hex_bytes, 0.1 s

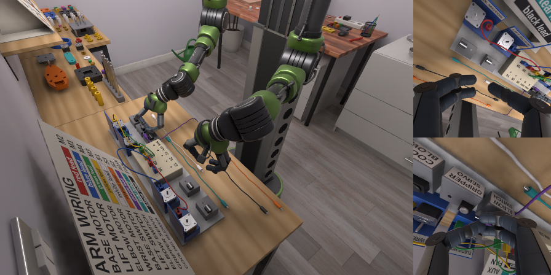R -225 648 703, -35 83 -43, 93 24 -29, 0, tips 0 -3 128, 12 4 130, -12 4 130. L 4 523 434, -15 98 9, -89 -18 42, 17, tips 0 18 130, 12 -17 130, -12 -16 130. Base. Camera 1502, 1 70 72, 100 -2 0

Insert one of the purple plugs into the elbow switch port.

80780380F800800800FF2800800800800800800800800800800800800800800800DBF800800800800800800800800800800800800
